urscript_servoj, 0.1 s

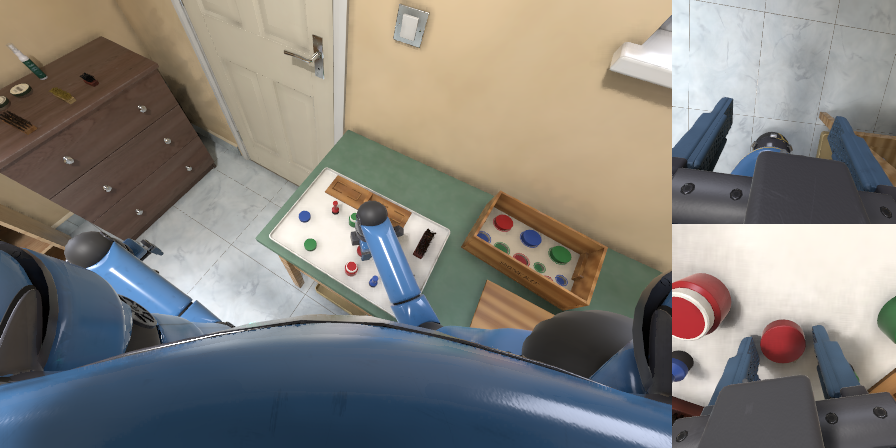R joints -23 1 102 0 -103 -80, 412 -78 25, 0 0 -100, 98 21 0, 54. L joints 56 1 117 0 -101 1, 304 554 118, 16 25 -96, 84 -54 0, 94. Torso joints 671. Base. Camera 94 2 817, 46 1 -89, 3 -100 0
servoj([-0.3936, 0.0135, 1.7854, -0.0026, -1.8020, -1.3925]) # right
rq_move(109) # right
servoj([0.9847, 0.0175, 2.0480, -0.0036, -1.7676, 0.0101]) # left
rq_move(0) # left
set_torso([0.671])
set_base([0.000, 0.000, 0.0000])

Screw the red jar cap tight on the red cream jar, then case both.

servoj([-0.3919, 0.0087, 1.7691, -0.0027, -1.7794, -1.3940]) # right
set_base([0.000, 0.000, -0.0002])
